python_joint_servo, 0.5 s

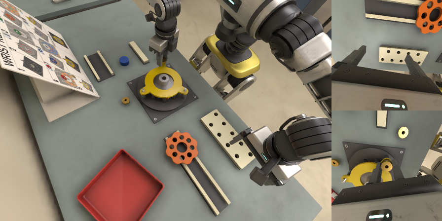R joints 101 20 -101 120 -85 79 -18, 310 -23 85, 0 0 -100, -90 -44 0, 29. L joints -34 70 51 125 -96 112 -160, 269 435 116, 0 0 -100, 0 -100 0, 110. Torso joints 365. Base. Camera 547 384 566, -27 -37 -89, -89 45 8
right.servo_j([1.761, 0.345, -1.765, 2.092, -1.476, 1.374, -0.312])
right.gripper.move(0.029)
left.servo_j([-0.590, 1.216, 0.894, 2.180, -1.667, 1.957, -2.795])
left.gripper.move(0.110)
torso.move(0.365)
base.move(0.000, 0.000, 0.000)

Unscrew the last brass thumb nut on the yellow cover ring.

right.servo_j([1.732, 0.352, -1.735, 2.095, -1.495, 1.404, -1.411])
right.gripper.move(0.000)
left.servo_j([-0.590, 1.217, 0.894, 2.180, -1.666, 1.958, -2.795])
